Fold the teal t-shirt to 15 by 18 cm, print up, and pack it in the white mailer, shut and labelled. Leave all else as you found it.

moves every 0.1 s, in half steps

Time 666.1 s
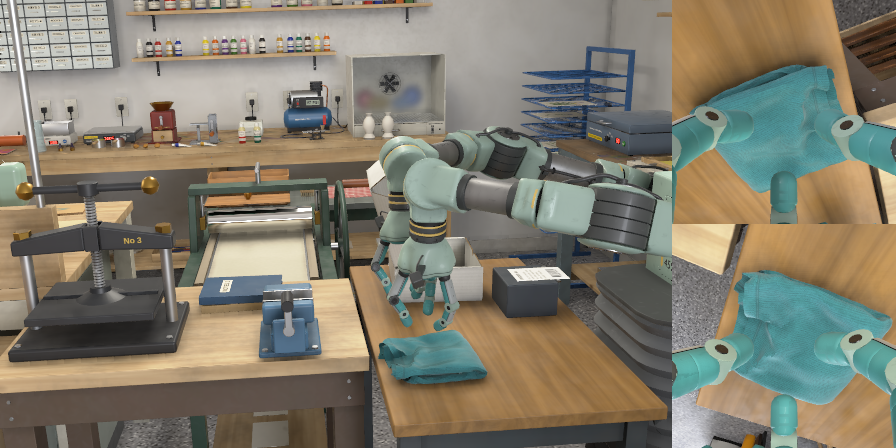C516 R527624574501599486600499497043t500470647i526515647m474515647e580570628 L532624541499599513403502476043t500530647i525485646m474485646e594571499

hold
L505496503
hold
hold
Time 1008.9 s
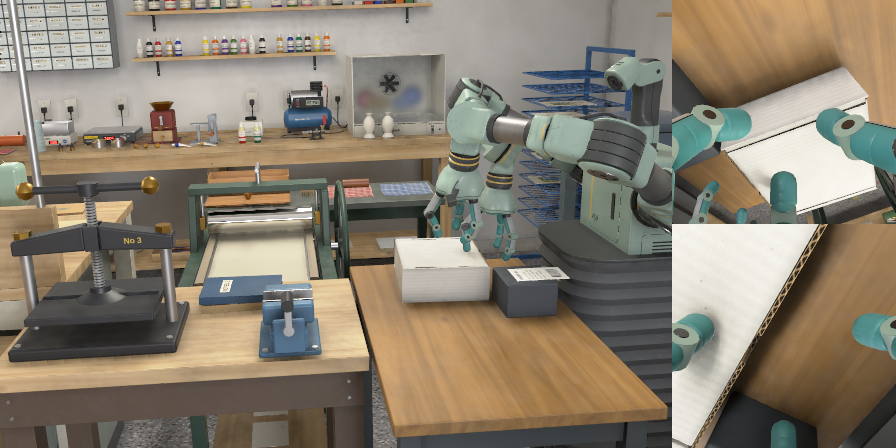C516 R585635667490599500599510501092t500446647i547526646m453527646e583553733 L555608616492597525402496481045t500531647i527485646m474485647e613557555

Rt500501500
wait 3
R502500501
hold
R502502501
hold
hold
R502504501
hold
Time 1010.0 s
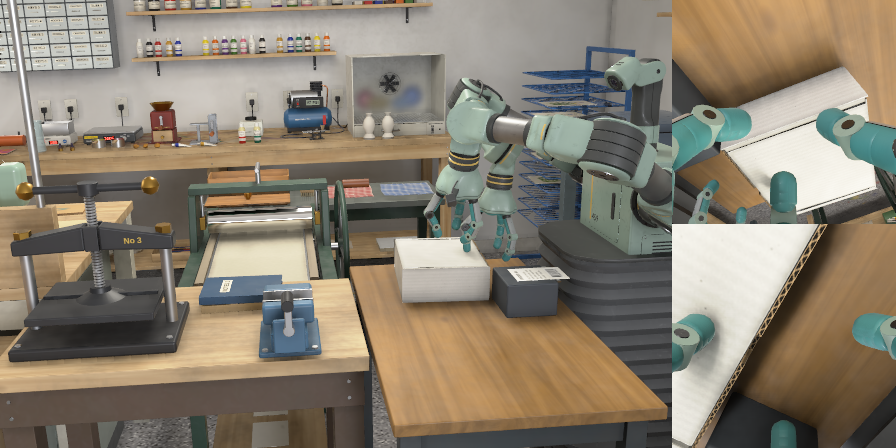C516 R585635667489599500599511501092t500446647i547526646m453527646e583554733 L555608616492597525402496481045t500531647i527485646m474485647e613557555

R502504501
hold
R502502501
R501504502
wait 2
R502498501
hold
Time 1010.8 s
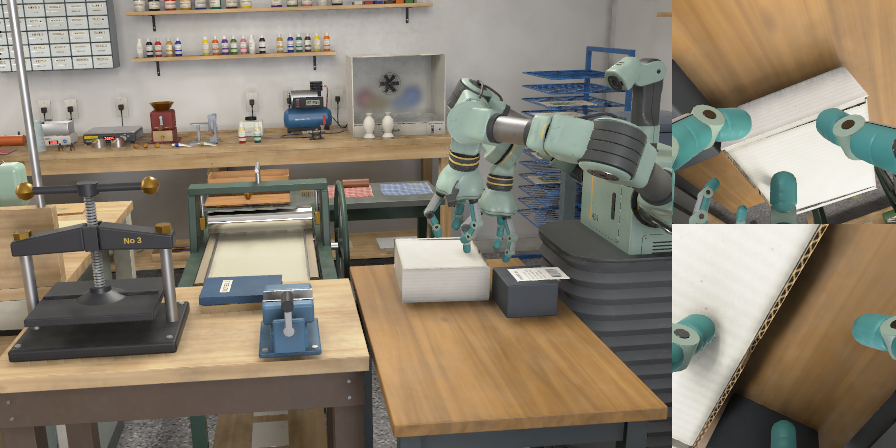C516 R585636667489599500599511501092t500446646i547526646m453527646e583554733 L555608616492597525402496481045t500531647i527485646m474485647e613557555

Rt500500501
hold
hold
hold
R501496502
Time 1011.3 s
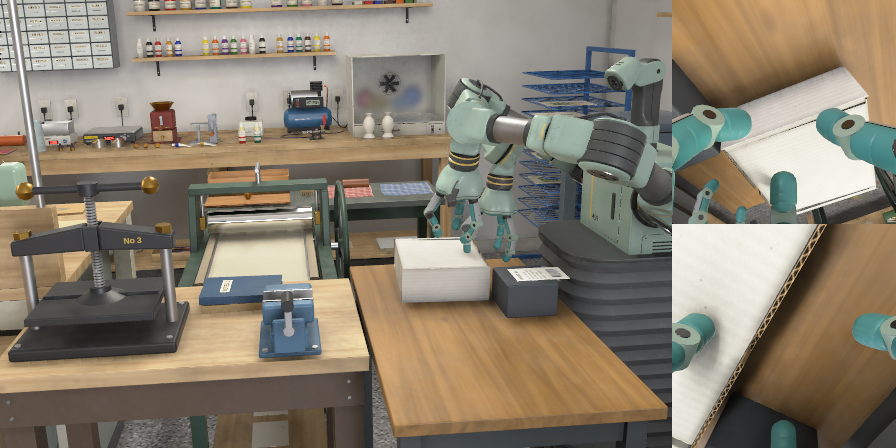C516 R585635667489599500599511501092t500446647i547526646m453527646e583554733 L555608616492597525402496481045t500531647i527485646m474485647e613557555

R501492502
R501486502t500500499
R502482501
R503482503
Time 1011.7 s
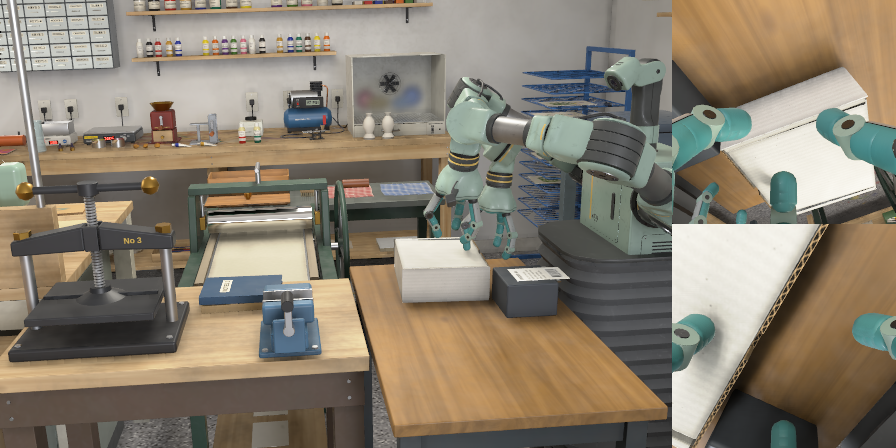C516 R585634667490599500599510501092t500446646i547526646m453527646e583553733 L555608616492597525402497481045t500531647i527485646m474485647e613557555

R503484503
R501490502501500502500
R496496501500500506500
R492504502500500513500
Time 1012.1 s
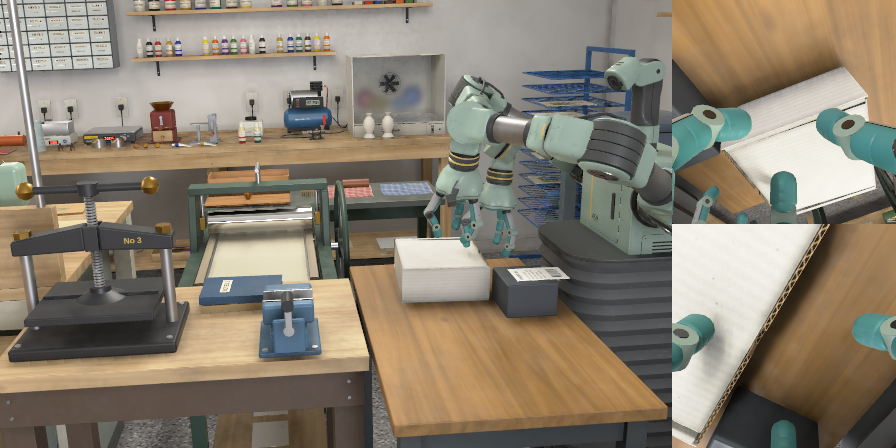C516 R584632667488599500599512501092t500446646i547526646m453527646e584552733 L555608616492597525402496481045t500531647i527485646m474485647e613556555

R490506503499500517500
R489508503500498521500
R486508502501498525500
R484510503500500527500
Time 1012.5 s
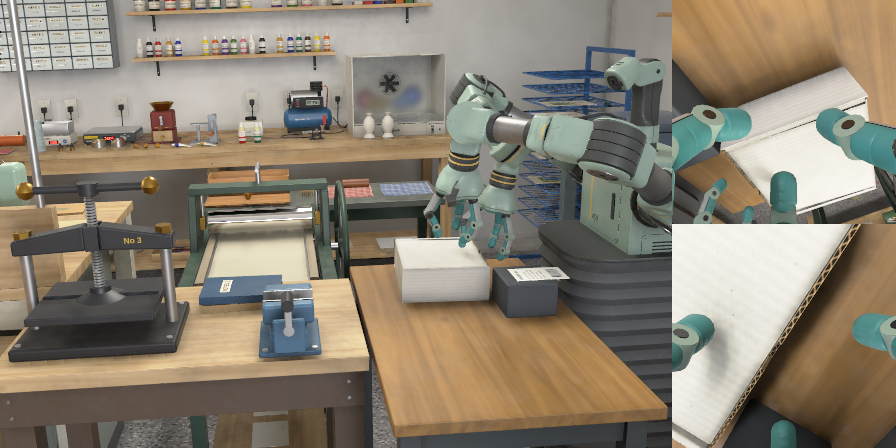C516 R581634667476597500597524502092t500446646i547527646m453527646e584550732 L555608616492597525402496481045t500531647i527485646m474485647e613557555

R482510503500500527500
R484510503499500523500
R486508502500500521500
R490506503501500516500
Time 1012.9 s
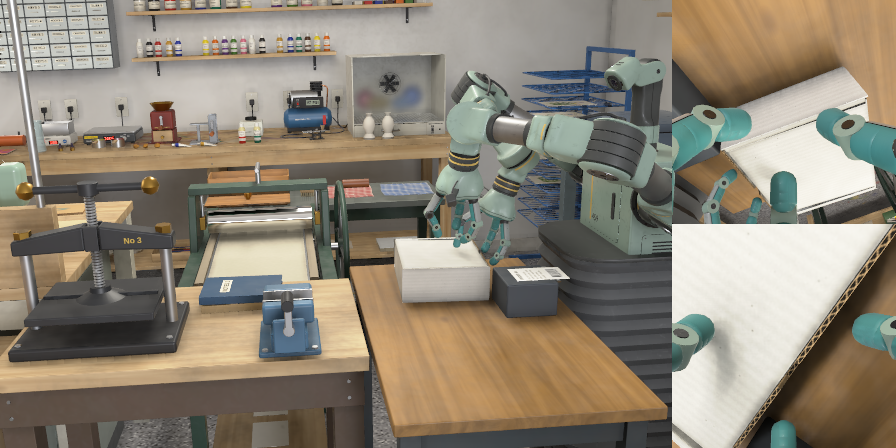C516 R578636667462593499593538501092t500446646i547527646m453527646e585549728 L555608616492597525402497481045t500531647i527485646m474485647e613557555

R494504502500500513500
hold
hold
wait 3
R501498504
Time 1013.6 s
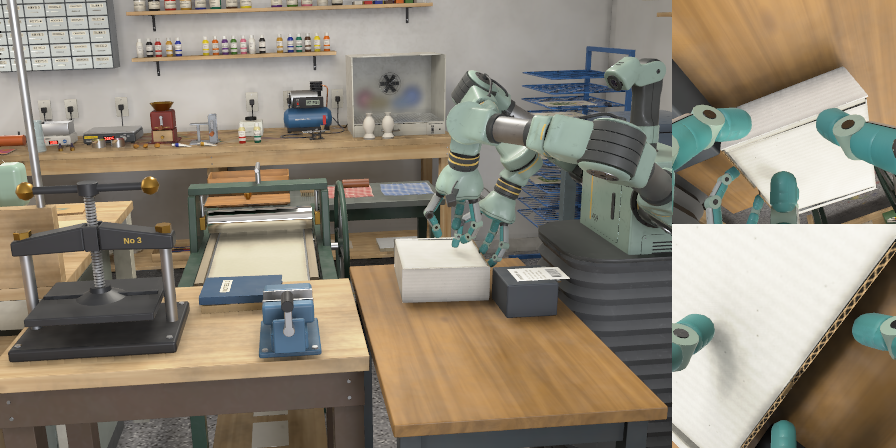C516 R577637667459591499591541501092t500446646i547527646m453527646e585549727 L555608616492597525402496481045t500531647i527485646m474485647e613557555

hold
hold
R501498504
hold
hold
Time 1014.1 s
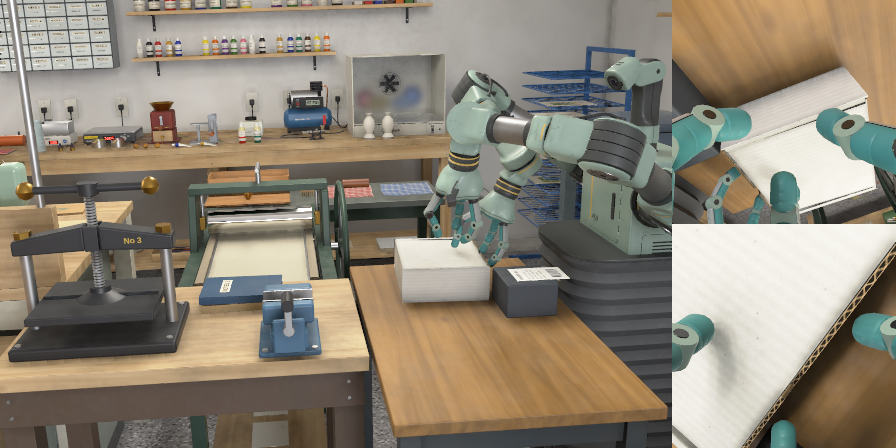C516 R577637668459591499591541501092t500446646i547527646m453527646e585549727 L555608616492597525402496481045t500531647i527485646m474485647e613557555

hold
R500496500501500502500
R498496499
R496496499
R494496500
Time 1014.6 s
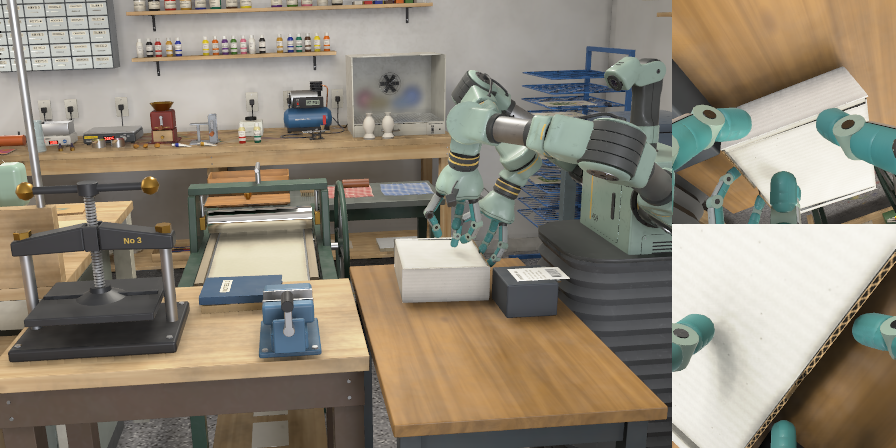C516 R576636667458591500591542502092t500446646i547527646m453527646e585549727 L555608616492597525402496481045t500531647i527485646m474485647e613557555

R490496501
R488496502
R486498502
R484498503
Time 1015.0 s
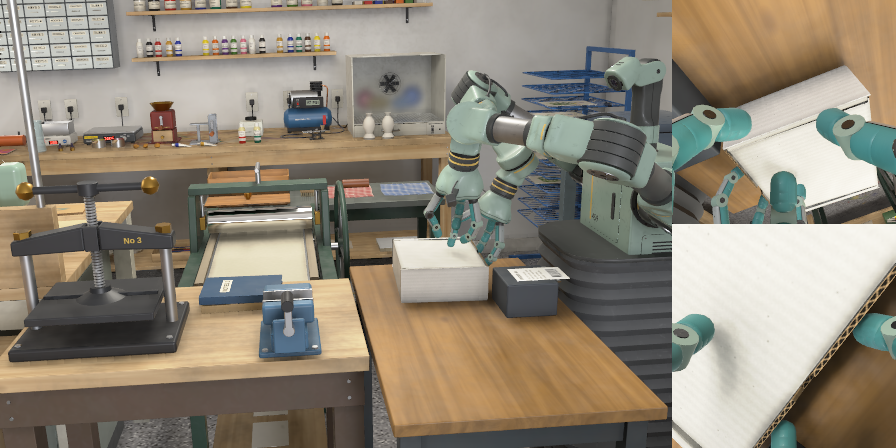C516 R574636667458591500591542502092t500446646i547527646m453527646e585549727 L555608616492597525402496481045t500531647i527485646m474485647e613557555

R482498503
R480498504
R478498503
R476498503
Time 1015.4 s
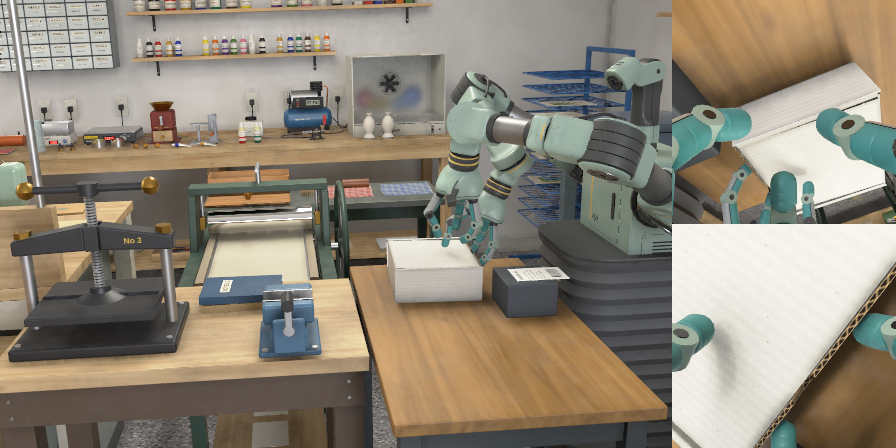C516 R570636667458591500591542502092t500446646i547527646m453527646e585550729 L555608616492597525402496481045t500531647i527485646m474485647e613557555

R476498503
R476498503
R476498503
R476498503e499502502
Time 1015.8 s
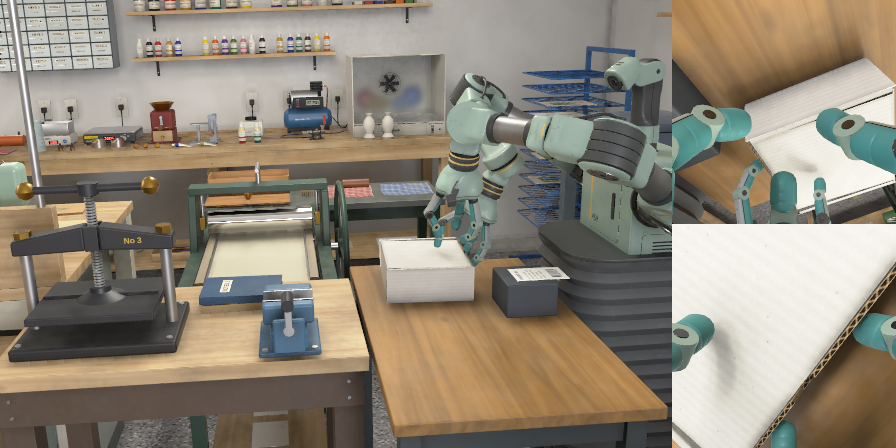C516 R566636667458591500591542501092t500446646i547527646m453527646e584551730 L555608616492597525402496481045t500531647i527485646m474485647e613557555

R476498503
R476496503
R478496504
R478498504
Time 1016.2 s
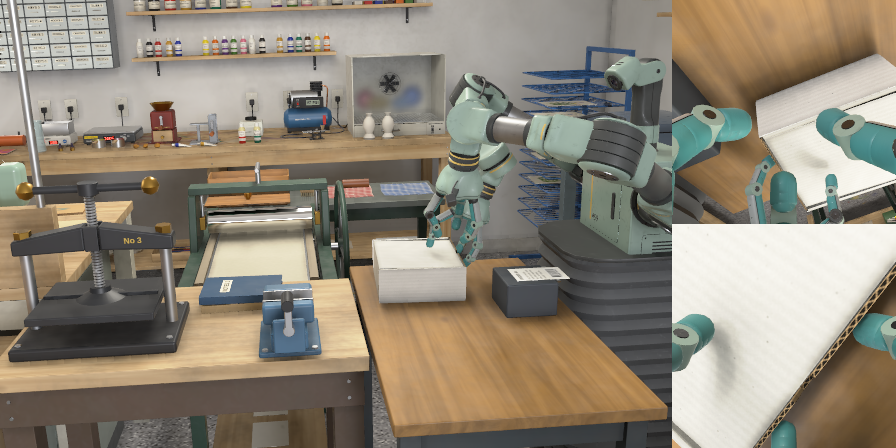C516 R561636667458591500591542502092t500446646i547527646m453527646e584551731 L555608616492597525402496481045t500531647i527485646m474485647e613556555

R482498503
R484498503
R486498502
R489498503
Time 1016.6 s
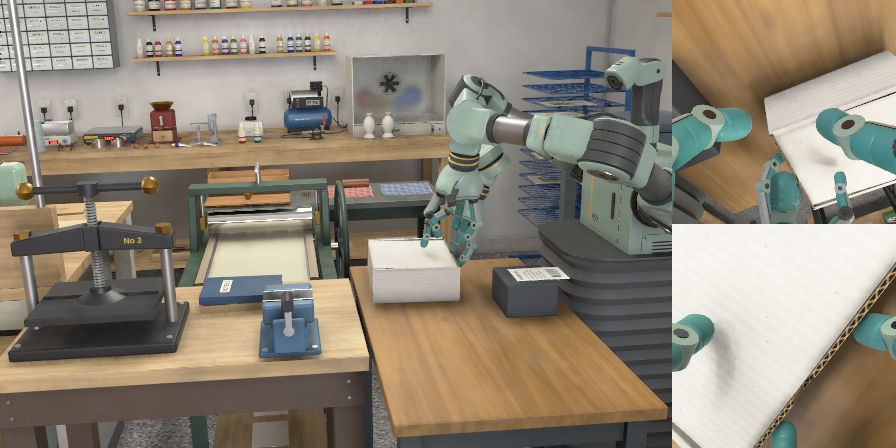C516 R558636668458591500591542502092t500446646i547527646m453527646e584552731 L555608616492597525402497481045t500531647i527485646m474485647e613556555

R492498502
hold
R502496501
R509494502
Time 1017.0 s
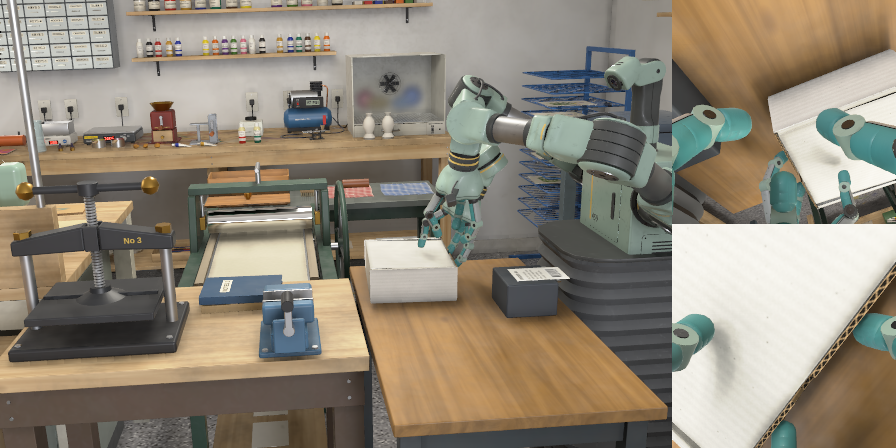C516 R557636668458591500591542502092t500446646i547527646m453527646e583552731 L555608616492597525402496481045t500531647i527485646m474485647e613556555

R517492501
R521490502
R521490502
R518492503
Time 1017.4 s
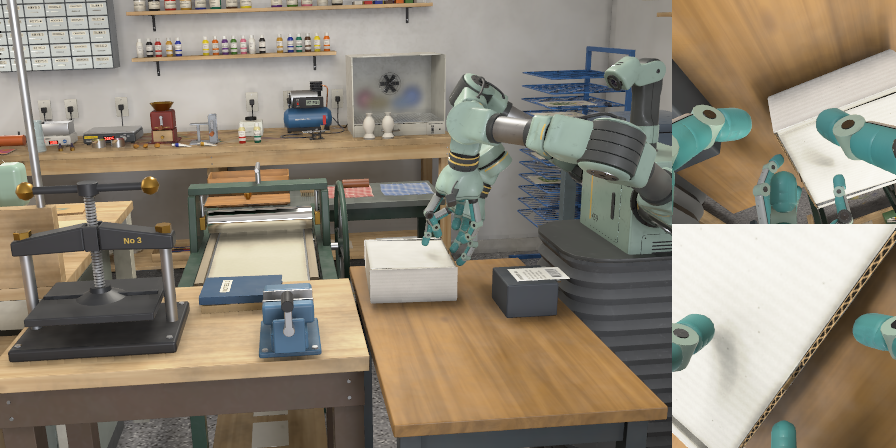C516 R560635668458591500591542502092t500446646i547527646m453527646e584551731 L555608616492597525402497481045t500531647i527485646m474485647e613556555

R513494502
hold
hold
hold
R502492501t500504500i496498500m504498500
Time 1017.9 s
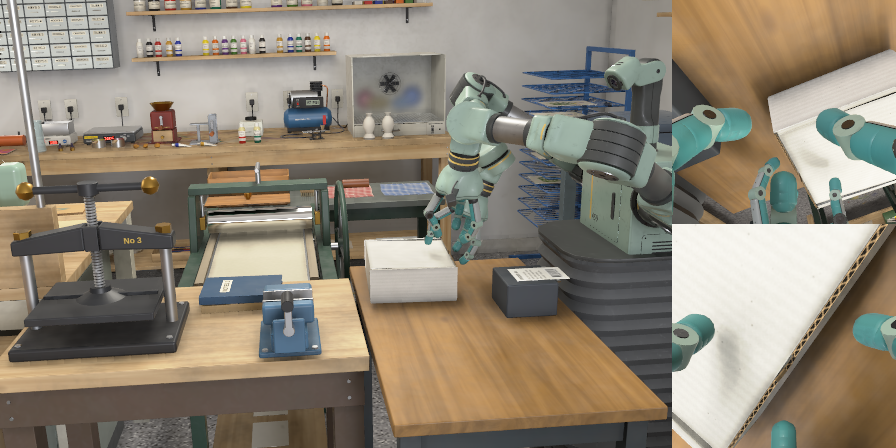C516 R561635668458591500591542501092t500446646i547527646m453527646e584550731 L555608616492597525402496481045t500531647i527485646m474485647e613556555

R502484501t500505500i495498500m505497500
R501472502t500505500i495498500
R501462502t500507500i492495500m508495500
R501458502t500502500i499499500m502499500
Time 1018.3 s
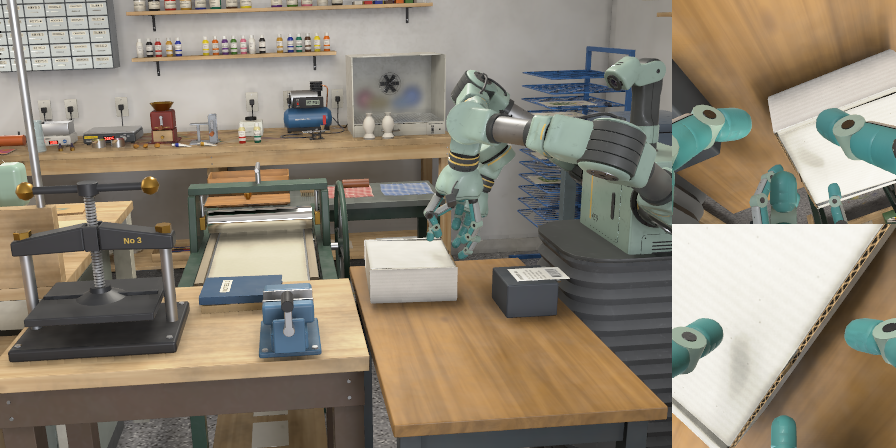C516 R561631668458591499591542502079t500452646i541524646m459524646e586548732 L555608616492597525402497481045t500531647i527485646m474485647e613556555

R501458504t500508500i491494499m510495499
R501462510t500503500i497498500m503499500
R499464519498500499500t500510500i491495500m509495500
R496466537495498497500t500507499i492496499m508495499
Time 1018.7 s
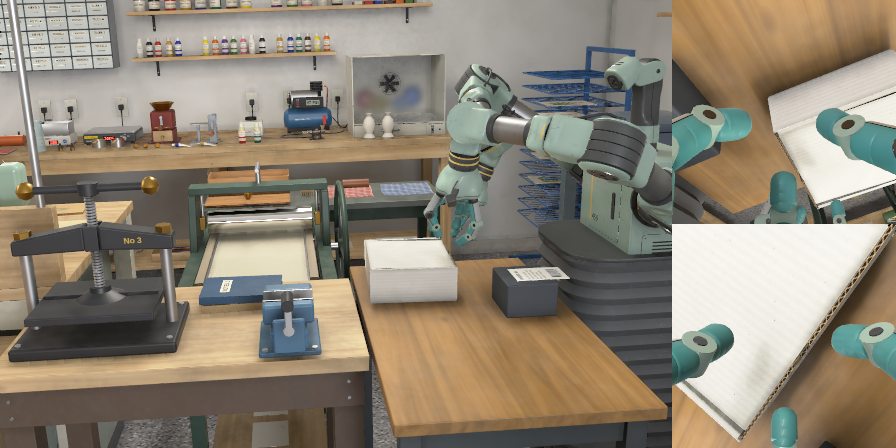C516 R561625669458591499591542502064t500459646i534520646m465520646e588545735 L555608616492597525402496481045t500531647i527485646m474485647e613556555

R493466554493498496500t500517496i480488494m521488494
R490464572492496494500t500504501i497498501m503498501
R488464585491496492500t500506499i493496498m507496498
R485466596489494493500t500496502i507504503m493504503e542518613
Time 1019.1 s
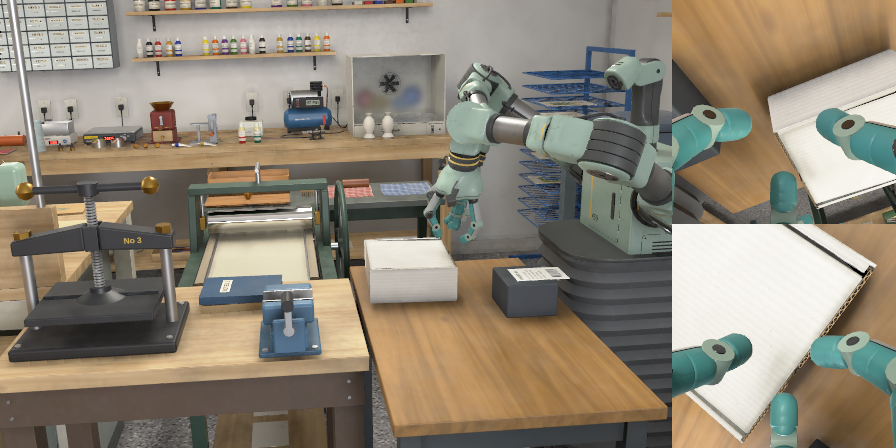C516 R559619679461592494592539501040t500470646i523513645m477513645e593546750 L555608616492597525402497481045t500531647i527485646m474485647e613556555

R484466605489494491500e550524617
R483466610487494491500e554532615
R482468612486494489500e554538609
R482470612486494489500
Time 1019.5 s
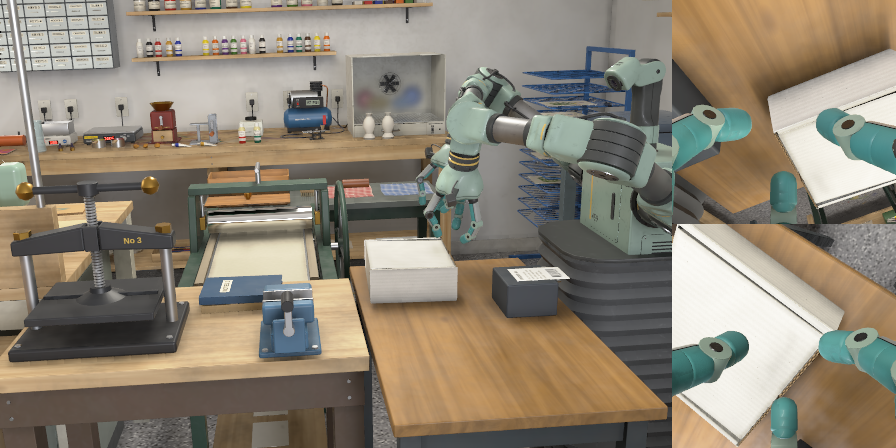C516 R555613697467593486594534502049t500467646i528516647m472516647e602550770 L555608616492597525402496481045t500531647i527485646m474485647e613557555

R483472610488494489500
R485474603489494491500
R485476596489494493500
R488480583490496495500
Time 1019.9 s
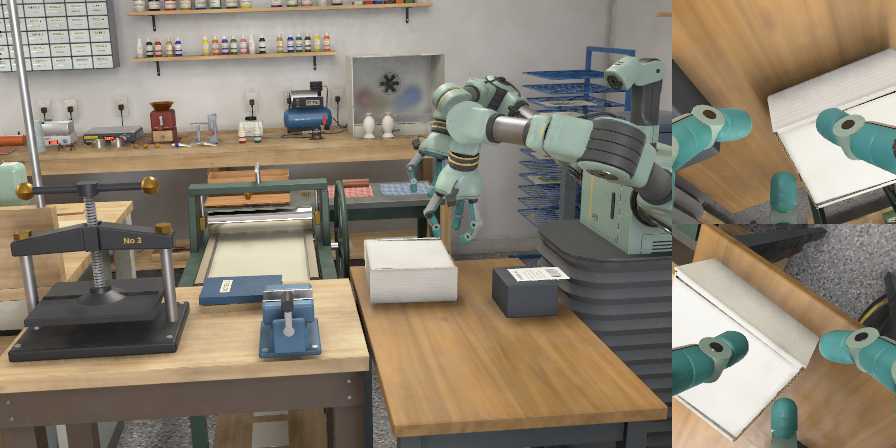C516 R552609715473594478596528503049t500467647i529516647m472516647e610557785 L555608617492597525402496481045t500531647i527485646m474485647e613556555

R490484570492496494500
R493488552
R496490535497498497500
R499492517
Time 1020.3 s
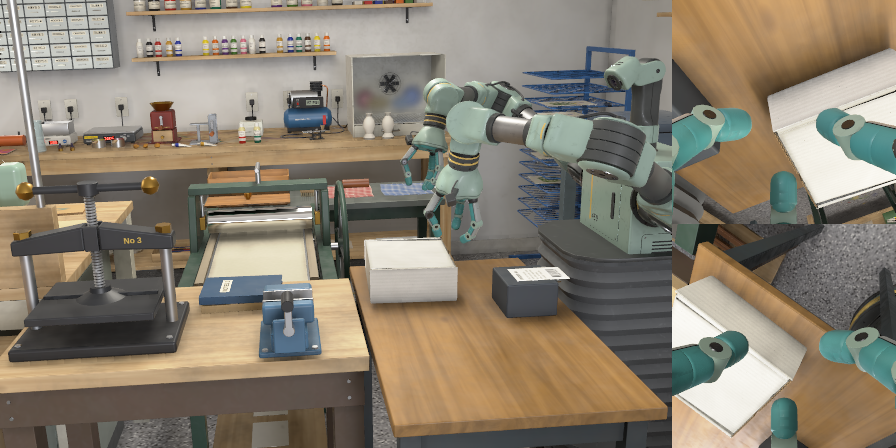C516 R550607726476593473597526504049t500467647i529516647m472516647e615561790 L555608617492597525402496481045t500531647i527485646m474485647e613556555

hold
hold
R502498499
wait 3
R503498497
hold
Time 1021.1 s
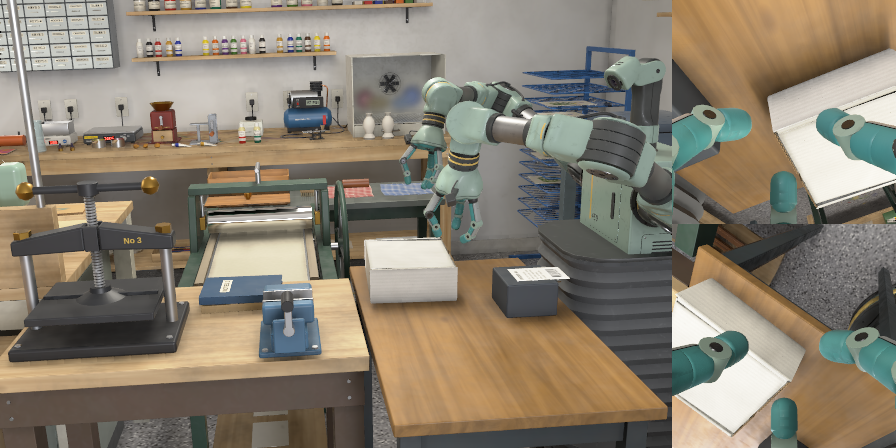C516 R550607727477593473597525504049t500467647i529516647m472516647e615561790 L555608617492597525402496481045t500531647i527485646m474485647e613556555

hold
R501496498
hold
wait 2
B497500500
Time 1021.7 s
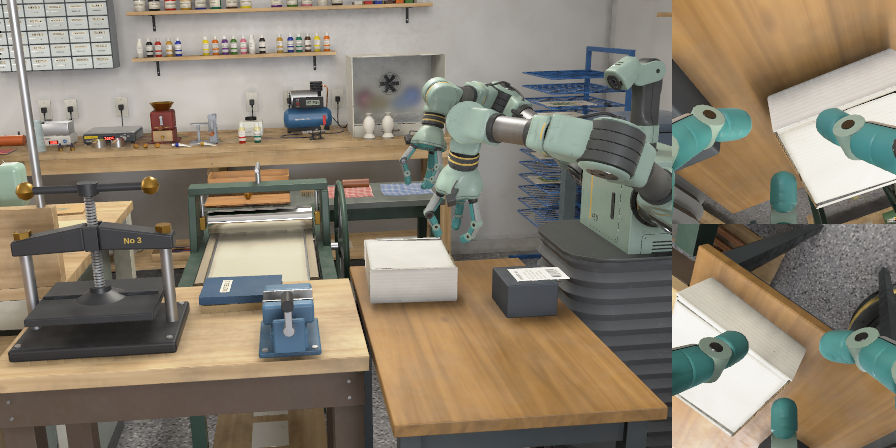C516 R550607726477594473597525504049t500467647i529516647m472516647e615561790 L555608617492597525402496481045t500531647i527485646m474485647e613556555

B486500500
B472500500
B457500500
B447500499
